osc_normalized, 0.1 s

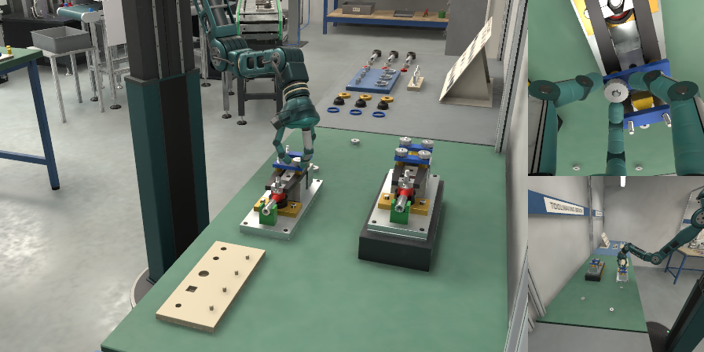R 580 -98 129, 0 0 -100, -92 39 0, 34, tips 0 -26 152, 22 13 153, -22 13 153. Base. Camera 1447 -1064 699, -65 63 -43, 70 71 -2

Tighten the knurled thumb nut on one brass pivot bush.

[0.000, 0.000, 0.000, 0.000, 0.000, 0.000, 0.55, 0.000, 0.000, 0.000, 0.000, 0.000, 0.000, 0.000, 0.000, 0.000, 0.000, 0.000, 0.000]
